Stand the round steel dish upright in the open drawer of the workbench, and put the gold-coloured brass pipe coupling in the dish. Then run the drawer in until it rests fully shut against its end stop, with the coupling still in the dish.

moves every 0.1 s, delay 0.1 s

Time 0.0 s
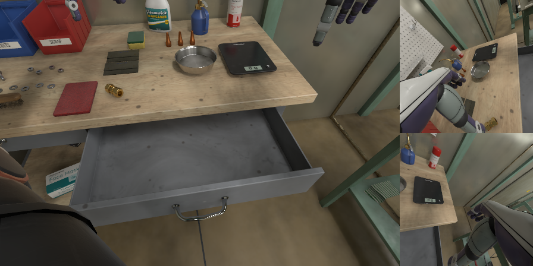C550 R559537345500600500559500581093t515490622i521603619m504605623r487605619l472601598e596510263 L447538373500600500441500419093t515510622i521397619m504395623r487394619l472398598e398550313

hold
R500499499
R500497499e500492498
R500493499e500487498 Le501500498
R500490500e499486498 L500500499e501499497
R499489500e499484498 Le501499496
R500487499e499482497 Le502499495
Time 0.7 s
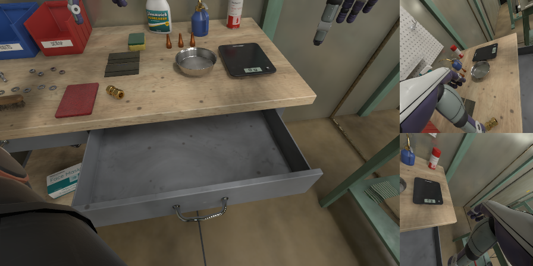C550 R559537345500600500559500581093t515490622i521603619m504605623r487605619l472601598e596508262 L447540374500600500441500419093t515510622i521397619m504395623r487394619l472398598e399552313

R500484499e499480497 Le502498495
R500483499e498478497 Le502497494
R500481500e498477497 Le502496493
R500479500e498476497 Le502496492
R500479499e498476497 Le502496492
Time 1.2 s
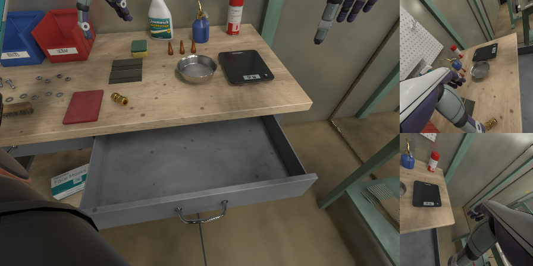C550 R560537346500600500559500581093t515490622i521603619m504605623r487605619l472601598e595505262 L448549375500600500441500419093t515510622i521397619m504395623r487394619l472398598e400560311

R500479499e498477498 Le502495492
R500479500e498477498 Le502495491
R500479500e498476498 Le502494491
R500479500e498477498 Le502493491
R500479499e499478498 Le502493491
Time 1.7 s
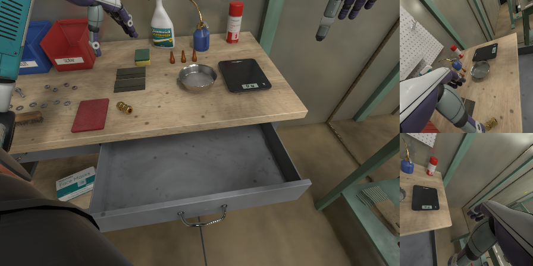C550 R560536347500600500559500581093t515490622i521603619m504605623r487605619l472601598e595502262 L449560376500600500441500419093t515510622i521397619m504395623r487394619l472398598e402567307

R500481499e499478498 Le502493491
R500483500e499479498 Le502493491
R500484500e499481499 Le502492491
R500486500e500483499 L500499499e502492492
R500489499e500486499 Le502494494
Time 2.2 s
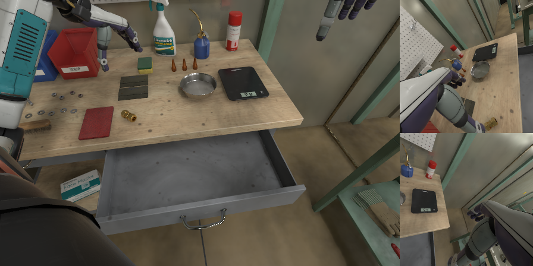C550 R561536348500600500559500581093t515490622i521603619m504605623r487605619l472601598e595501261 L449570376500600500441500419093t515510622i521397619m504395623r487394619l472398598e404574303

R500492499e500490499 L500499500e501496496
R500494500e500492499 Le500497498
hold
hold
L501500500501500499500
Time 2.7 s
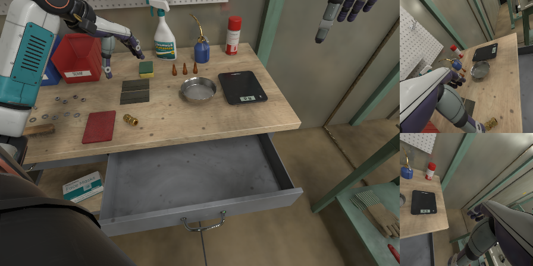C550 R561537348500600500559500581093t515490622i521603619m504605623r487605619l472601598e595501261 L450575377500600500441500419093t515510622i521397619m504395623r487394619l472398598e405576301

L509510506504502496500t500496500i500503501m500504500r500504500l500502501
L519522513507504493500t500493500i500506502m500507500r500507500l500505503
L525530519510505491500t500490500i500509503m500510500r500510500l500507504
L528533521511506490500t500489500i500510503m500511500r500510500l500507503
L529535521512506490500t500489500i500510502m500511500r500510500l501507503
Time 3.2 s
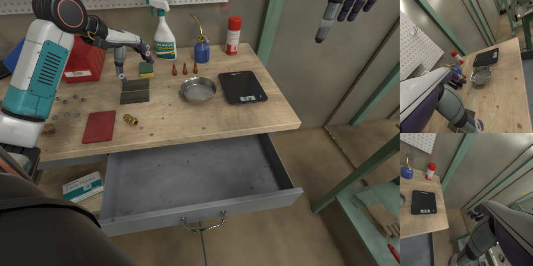C550 R561537348500600500559500581093t515490622i521603619m504605623r487605619l472601598e595501261 L457583382509599509438513423085t515503622i521403621m504402623r488402620l472403601e410583298

L529535521512506489500t500489500i500511501m500511500r500511500l501507503
L529535521512506489500t500490500i500511501m500510500r500511500l500506502
L529535522512506489500t500493500i500511500m500511500r500511500l500507502
L529536522512506489500t500495500i500510500m500511500r500511500l500508502
L528535521512505489500t500495500i500508500m500505500r500505500l500507502
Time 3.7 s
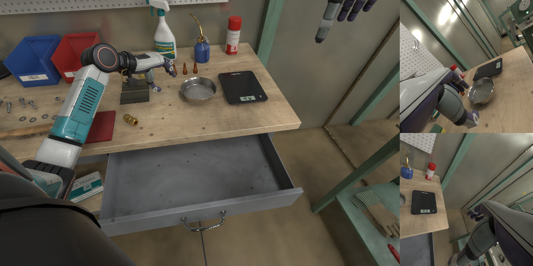C550 R561537348500600500559500581093t515490622i521603619m504605623r487605619l472601598e595501261 L474602395531591527435541436052t515487622i521420623m504419623r488419620l472414605e423595294

L525531518511504490500t500494500i500504500m500505500r500505500l500507502
L520524515509504493500t500493500i500503500r500504500l500507501
L511513508505502496500t500500499i500504499l500504501
Lt501487496i500510498m500506498l500503500
Lt500499500i500499500m500501500
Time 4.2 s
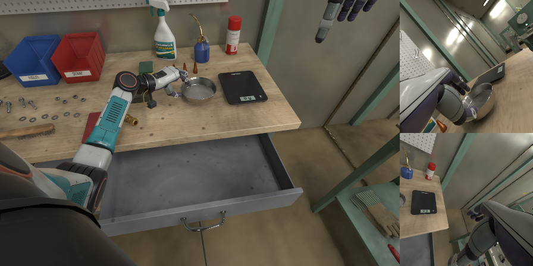C550 R561537348500600500559500581093t515490622i521603619m504605623r487605619l472601598e595501261 L486617404546580538438560449035t515479622i521429623m504428623r488428620l472425608e436600296

L500499500t500497500i500499500m500501500
Lt501488497i500505499m500503499
L500501500t500500501i500498500m500499500
L501509500i500496501
R500499499 L503519503m500497501
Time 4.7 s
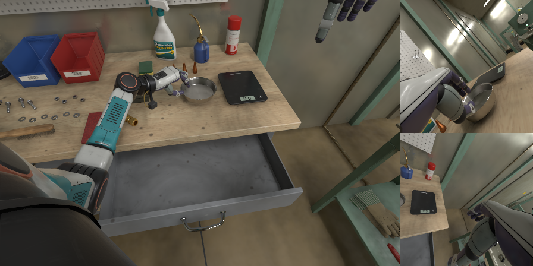C550 R561537348500600500559500581093t515490622i521603619m504605623r487605619l472601598e595501261 L486617404546580538438560449020t516469620i521434622m504432622r488429620l472427607e437600296

R500500501 L505525504
L504525504t500502500
L504521503
L503517502
L502510501
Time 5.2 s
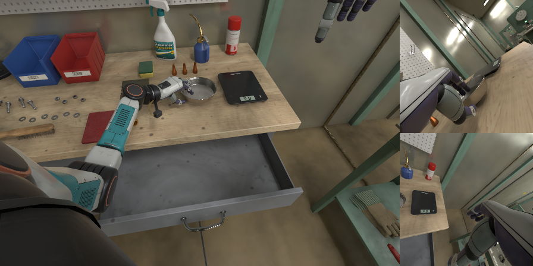C550 R561537349500600500559500581093t515490622i521603619m504605623r487605619l472601598e595501261 L488629406547580538438560449032t515476622i521429623m504429623r488429620l472427607e442600298

L501503500
R500499499
hold
Lt500500501i500503500m500502500r500503500l500505500
Lt500496501i500506500m500505500r500506500l500508500
Li500507500r500506500l500508500
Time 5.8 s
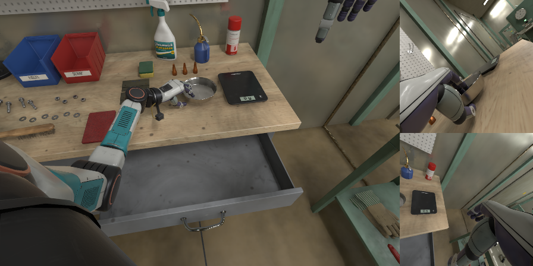C550 R561537348500600500559500581093t515490622i521603619m504605623r487605619l472601598e595501261 L489632406546580538438560449029t515474622i521430623m504429623r488429620l472428607e443600298

Lt500496500i500507499m500505500r500506500l501506500
L500499500t500495500i500507499m500505500r500506500l501500500
Lt500495500m500505500r500506500
Lt500495500i499500500m500505500r500506500l500499500
Lt500495499i500497500m500505500r500506500
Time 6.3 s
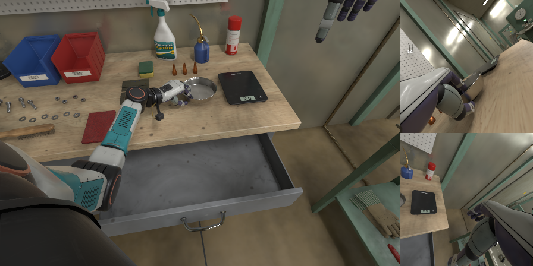C550 R561537348500600500559500581093t515490622i521603619m504605623r487605619l472601598e595501261 L489632406546580538438560449014t515467622i521439623m504438623r488440620l473433608e443600298

Lt499495499m500505500r500506500
Lt499496500m500505500r500501499
Lt500497500m500505500
Lt500499500m500505500
Lt502488494i499509498m500503498r500503499
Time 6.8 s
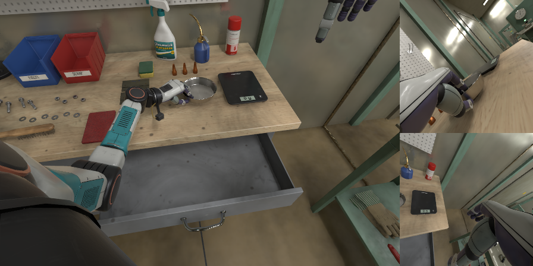C550 R561537348500600500559500581093t515490622i521603619m504605623r487605619l472601598e595501261 L489632406546580538438560449006t515461622i521436623m504445623r487443620l473433608e443600298

Lt504474486i499517495m501507495r501504499l500501500
Lt505466479i499521493m501511493r501506498l500502500
Lt504469481i499518494r501507497
Li500516494
Ll500502500
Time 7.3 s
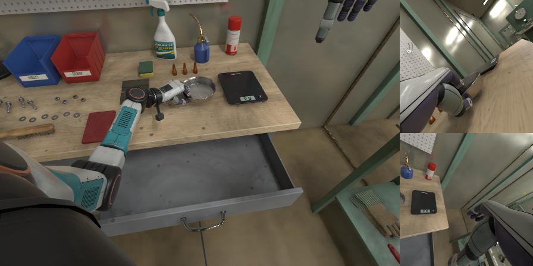C550 R561537348500600500559500581093t515490622i521603619m504605623r487605619l472601598e595501261 L489632406546580538438560449000t516458620i520442622m505446622r488445619l473435608e443600298

Lt504469480r500503499
Lt503469480
hold
L500497499
L500496499t502470481r501504498l500501500
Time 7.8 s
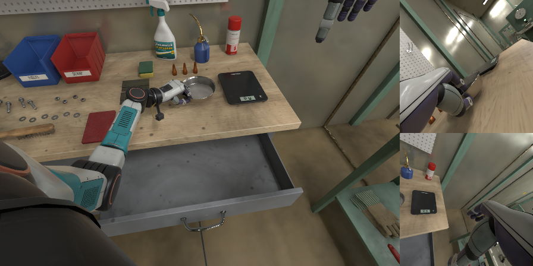C550 R561537348500600500559500581093t515490622i521603619m504605623r487605619l472601598e595501261 L489632406546580538438560449000t517457620i522442622m505447622r487445619l473436608e443600298

hold
hold
hold
L499486499t501470481r500503499l500502500
L499474499
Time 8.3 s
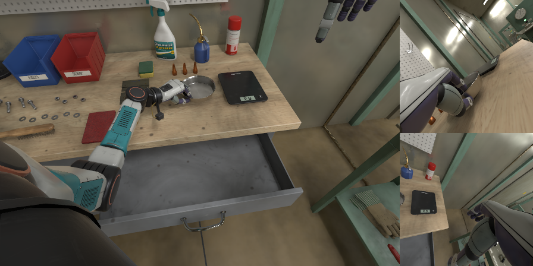C550 R561537348500600500559500581093t515490622i521603619m504605623r487605619l472601598e595501261 L489631406546580538438560449000t517458620i522442622m505447622r488446618l473437608e443600298

L500468499
L500472499l501502500
L500482500
Lt500470481l501504500e503500500
hold
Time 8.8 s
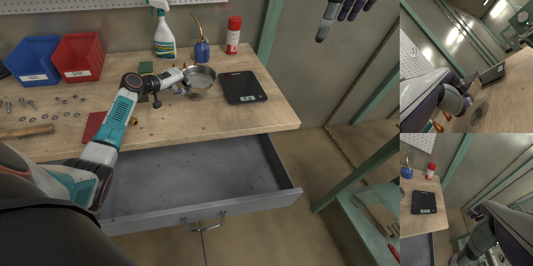C550 R561537348500600500559500581093t515490622i521603619m504605623r487605619l472601598e595501261 L489619406546580538438559449000t517457620i522442622m505447622r488446619l473438608e439599298

Lt500470482i498517494m500510494l501505499
L500499499501501499500
hold
L500498491501502500500l500499500
L502497476501505500500
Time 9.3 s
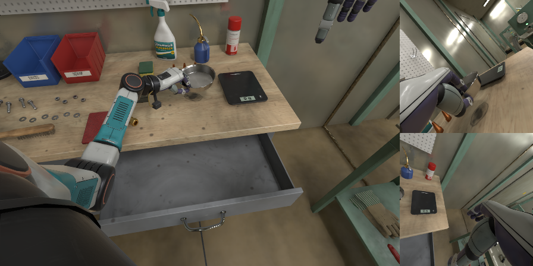C550 R561537348500600500559500581093t515490622i521603619m504605623r487605619l472601598e595501261 L489619406547580538438560450000t517458620i522442622m504447621r488447618l474442607e440599298

L503498461501509499500
L504497452501512499500
L504497448500513499500t499470482m501510495
L505498446500513499500
L505498445500513500500
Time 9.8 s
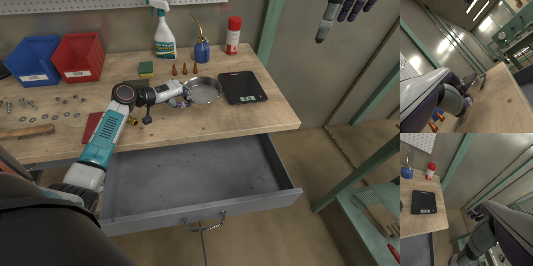C550 R561537348500600500559500581093t515490622i521603619m504605623r487605619l472601598e595501261 L491618382553580528429560463000t517458620i522442622m504447622r488446618l474440608e433603286

L505498445500514500500
L505498446500514499500
L505498446500514499500
L505499446500514499500
L505501446500514499500
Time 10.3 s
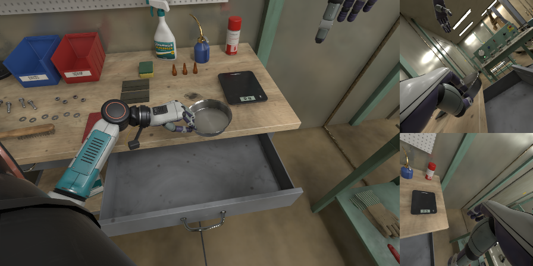C550 R561537348500600500559500581093t515490622i521603619m504605623r487605619l472601598e595501261 L494618352558580514422560481000t517458620i522442622m504447622r488446618l474440608e425604269

L505511453500512499500
L504528464500509499500t498471482
L502543477500506499500
L501551490
L500553498
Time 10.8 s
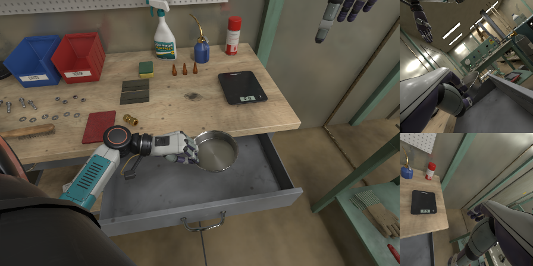C550 R561537348500600500559500581093t515490622i521603619m504605623r487605619l472601598e595501261 L496632332560580505420560495000t516458620i522442622m504447622r488446618l474439608e423604256

L500553500
L500551499
L499546499
L499537500
L500527500
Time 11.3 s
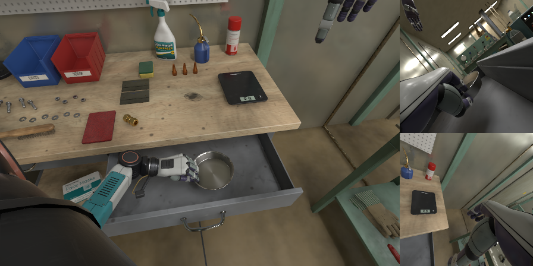C550 R561537348500600500559500581093t515490622i521603619m504605623r487605619l472601598e595501261 L496660332560580504421560495000t516458620i522442622m504447622r488446618l474439608e432607259

L500519500
L499515500
L499511499
hold
Lt497471483l499501500
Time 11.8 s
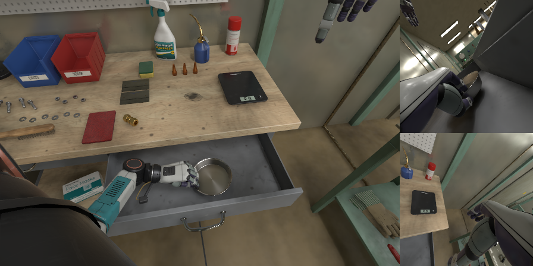C550 R561537348500600500559500581093t515490622i521603619m504605623r487605619l472601598e595501261 L496670332560580504420560495000t516458620i522442622m504447622r488446618l474439608e436609263

hold
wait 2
L500499500
L500500500
hold
L499500500500500499500
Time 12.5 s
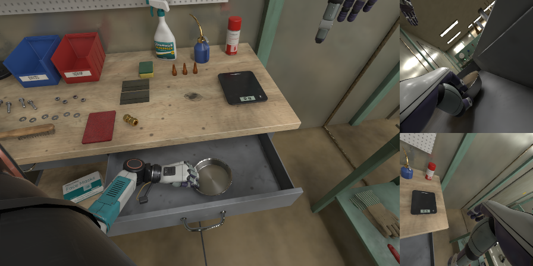C550 R561537348500600500559500581093t515490622i521603619m504605623r487605619l472601598e595501261 L496670332560580504420560495000t516458620i522442622m504447622r488446618l473439608e436609264

hold
hold
L500499499500500500500t498478488i499513496m500507496r500501500l500501500
Lt498492497i500504499m500503499
Lt500501500i500499500m500499500r500500499l500499500
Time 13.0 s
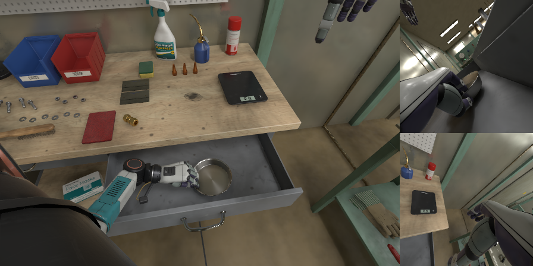C550 R561537348500600500559500581093t515490622i521603619m504605623r487605619l472601598e595501261 L496671332560580504420560494000t516458621i521442622m504447622r487446619l473439608e437609264

Lr500499500l500498500
Ll500499500
Lt499500500i500501500m500499500r500499500l500498500
Lt499503500i500499500m500497500r500497500l500498500
Lt499509500i500493500m500491500r500496500l500497500
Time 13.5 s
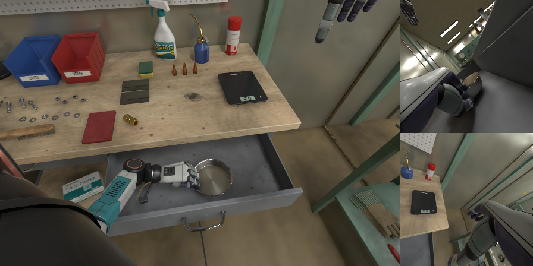C550 R561537348500600500559500581093t515490622i521603619m504605623r487605619l472601598e595501261 L496670332560580504420560494003t517460621i522439623m504445622r487444619l473437608e437609264

Lt498514500i500486500m500489500r500491500l499491500
Lt499512501i500484500m500489501r500491500l499490500
Li499494499r500490501l499493500
Li499503500l500498500
Li500506500l500501500
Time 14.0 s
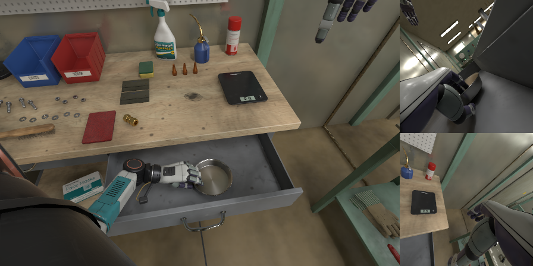C550 R561537348500600500559500581093t515490622i521603619m504605623r487605619l472601598e595501261 L496670332560580504420560494030t515473621i521424623m504431623r487431619l472426608e436609264

L500500500t500504501i500505500r500499500
hold
Lt500504501
Lt500505501
L499497500t500506501i500499500m500498499r500498500l500499500
L497483499t500511501i500495500m500494499r500495500l500495499
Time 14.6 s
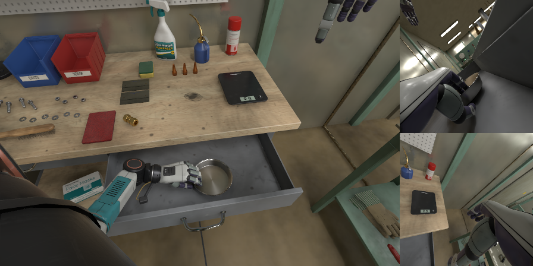C550 R561537348500600500559500581093t515490622i521603619m504605623r487605619l472601598e595501261 L496670332560580504420560494028t515474621i521430623m504431623r487430620l472427608e437609264

L494466499500499500500t500514501i500492500m500491500r500492500l500492499
L494454499502495502500t500510500i500490500m500490500r500490500l500490498
R499499498 L496449498503490504500t500508499i500489500m500489500r500489500l500491498
L499447498503486506500t500507499i500489500m500489500r500489500l500491497e476488466
L502448499504484506500t500508500i500490499m500490500r500490500l500492497e477487468
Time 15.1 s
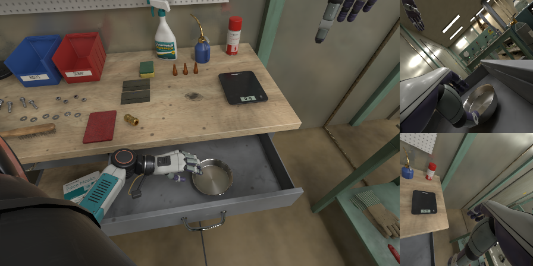C550 R561537348500600500559500581093t515490622i521603619m504605623r487605619l472601598e595501261 L493649332555583512418556487058t515490622i521416623m504416623r487416620l472415606e429606253

L501451500505483506500l500494498e484488472
L496455502505483506500e482487480
L491462506504487506500e484489491
L487470511503493506500
L482478515501503507500
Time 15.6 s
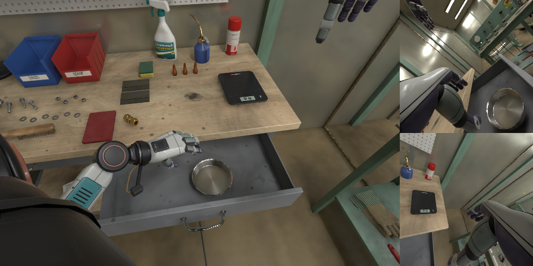C550 R561537348500600500559500581093t515490622i521603619m504605623r487605619l472601598e595501261 L490625335537587532418547469073t515496622i521408622m504408623r487408620l472408603e418599241

L478485518499512508500
L474491522498516509500
L472496525498517509500
L470498527497517508500
L469499527497517508500
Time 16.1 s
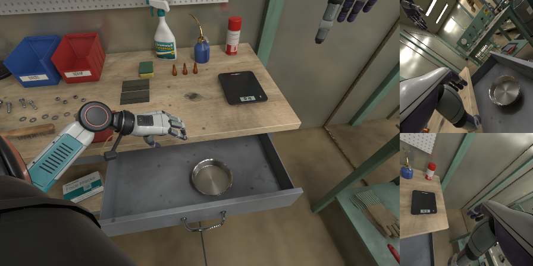C550 R561537348500600500559500581093t515490622i521603619m504605623r487605619l472601598e595501261 L477620346530593522406533489073t515496622i521408622m504408623r487408620l472408603e404592262

L468500527498517509500
L468501528498517509500
L468500528498516509500
L469500527498516509500
L469501526497517509500
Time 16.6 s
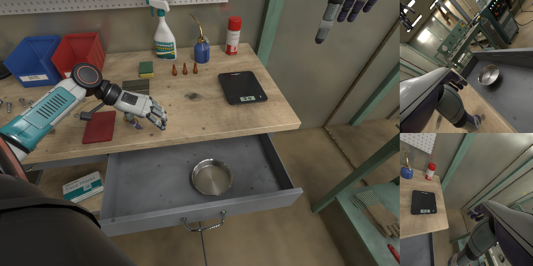C550 R561537348500600500559500581093t515490622i521603619m504605623r487605619l472601598e595501261 L459620361519598510403517519073t515496622i521408622m504408623r487408620l472408603e399580287

L469501527497517509500
L469500527498516509500
L469500527498516509500
L470500525498515508500
L474500522499513507500
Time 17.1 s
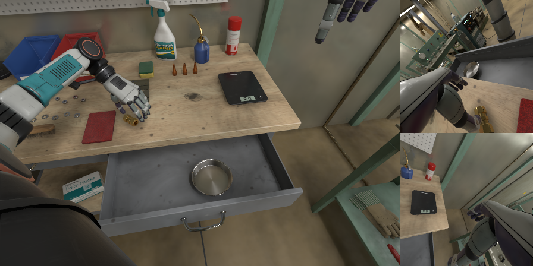C550 R561537348500600500559500581093t515490622i521603619m504605623r487605619l472601598e595501261 L441621376506600501413504549073t515496622i521408622m504408623r487408620l472408603e405567310

L485500512500508505500
L495500503500503503500
hold
hold
hold
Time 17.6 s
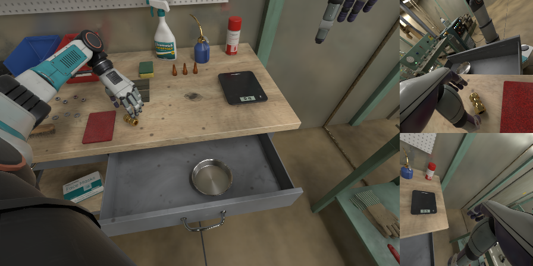C550 R561537348500600500559500581093t515490622i521603619m504605623r487605619l472601598e595501261 L435621380500600500418500557073t515496622i521408622m504408623r487408620l472408603e412564319

hold
L501500500
L502500500
hold
hold
hold
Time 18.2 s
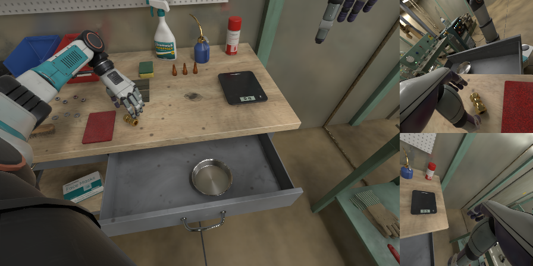C550 R561537348500600500559500581093t515490622i521603619m504605623r487605619l472601598e595501261 L436621380500600500418500557073t515496622i521408622m504408623r487408620l472408603e412564319

L500513499
L501527499
L502530499
L502523500
L501513499
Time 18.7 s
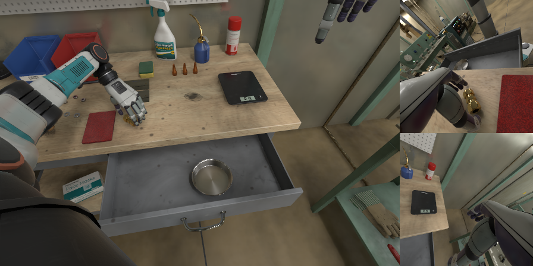C550 R561537348500600500559500581093t515490622i521603619m504605623r487605619l472601598e595501261 L436632380500600500418500557073t515496622i521408622m504408623r487408620l472408603e416567320

hold
L500500500
L500499500500499500500
hold
hold
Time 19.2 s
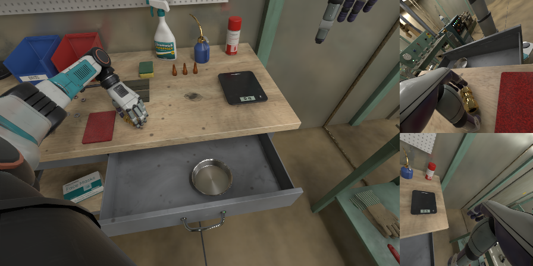C550 R561537348500600500559500581093t515490622i521603619m504605623r487605619l472601598e595501261 L437634380500600500417500556073t515496622i521408622m504408623r487408620l472408603e417568320

L500500500
hold
Lt500496500i500503501m500504500r500502500l500503501
Lt500494500i500505501m500505500r500504500l500504502
Lt500495500m500505500l500503501
Li500505500m500505500r500504500l500502501
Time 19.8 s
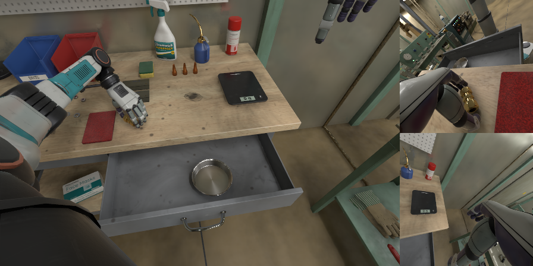C550 R561537348500600500559500581093t515490622i521603619m504605623r487605619l472601598e595501261 L437634380500600500417500556067t515493622i521411623m504411623r487410620l472410604e417568320

Lm500505500r500504500l500504501
Lt500499500i500503500m500505500r500504500l500504501
Lt500498500i500505500m500505500r500504500l500503501
Lt500497500i500505500m500505500r500504500l500501500
Lt500496500m500505500r500505500l500501500
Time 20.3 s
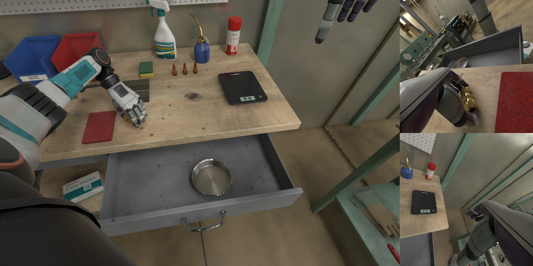C550 R561537348500600500559500581093t515490622i521603619m504605623r487605619l472601598e595501261 L437634380500600500417500556056t515490622i521418623m504419623r487416620l472415606e418568320

Lt500496500i500504500m500505500r500505500l500502501
Lt500496500i500505500m500502500r500505500l500499500
Lt500501500i500505500m500499500r500505500l500499500
Lt500492499m500503500r500506500l500503501
Lt501475494i500511498m500507498l500507502
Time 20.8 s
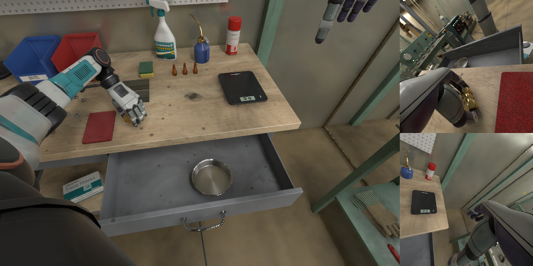C550 R561537348500600500559500581093t515490622i521603619m504605623r487605619l472601598e595501261 L437634380500600500417500556050t515488623i521423623m504422623r487424620l472416606e417568320

Lt503461487i500519497m500511497l500510502
Lt504460486i499522496m500512497
Lt504461486i499524495m500516496r500501500
Li499525495r500502500l500502500
Lm501516496
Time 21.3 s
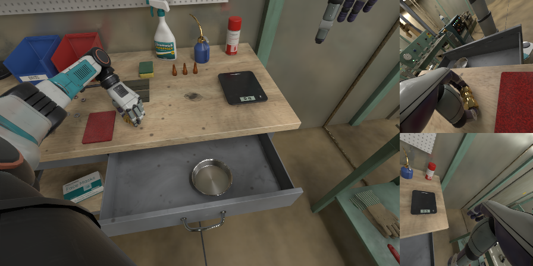C550 R561537348500600500559500581093t515490622i521603619m504605623r487605619l472601598e595501261 L437634380500600500417500556046t515483622i521422623m504422623r487428620l472426608e418568320

L499499500
hold
hold
L500499499
hold
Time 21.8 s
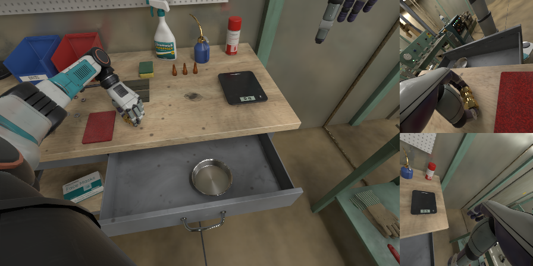C550 R561537348500600500559500581093t515490622i521603619m504605623r487605619l472601598e595501261 L436634380500600500417500556046t516483622i520422623m504423623r488430620l472428608e418568320

L500497500
L500487500
L500477499
L500474499
L500476499
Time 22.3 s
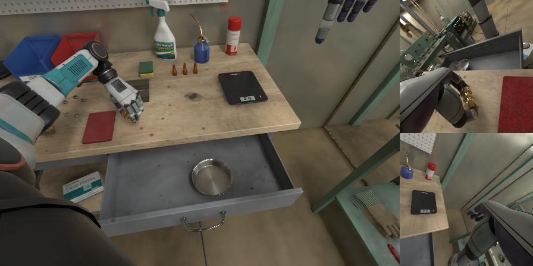C550 R561537348500600500559500581093t515490622i521603619m504605623r487605619l472601598e595501261 L436627380500600500417500556046t516483622i520422623m504423623r488430620l472428608e415567319

L500485499
L500495500
hold
hold
L513500492500496500500
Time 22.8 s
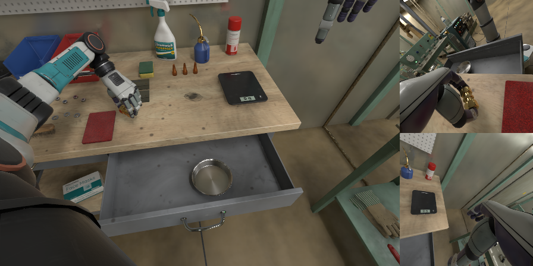C550 R561537348500600500559500581093t515490622i521603619m504605623r487605619l472601598e595501261 L436622380500600500417500556046t516483622i520422623m504423623r488430620l472428608e413565319

L527499484500492500500
L537499478500488500500
R500499499 L543498476500486499500
L546498474500485499500
L546498474500485499500
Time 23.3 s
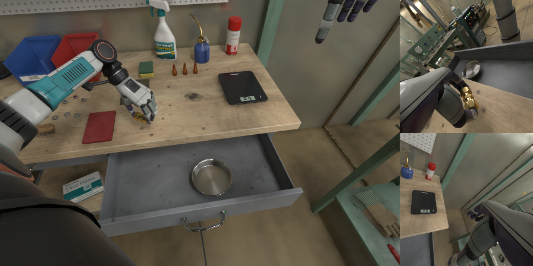C550 R561537348500600500559500581093t515490622i521603619m504605623r487605619l472601598e595501261 L454622370500600500408500540045t516483622i520422623m504423623r488430620l472428608e406569310

L547499473500485499500
L547499474500485500500
L546498474500485499500
L546498474500485499500
L546499474500486499500
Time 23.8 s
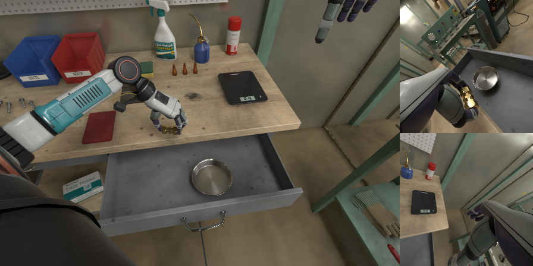C550 R561537348500600500559500581093t515490622i521603619m504605623r487605619l472601598e595501261 L479622356499600500401499512045t516483622i520422623m504423623r488430620l472428608e405577301

L546498475500486499500
L546499474500485499500
L545502474500484500500
L541511477500483500500
L534522481500483499500
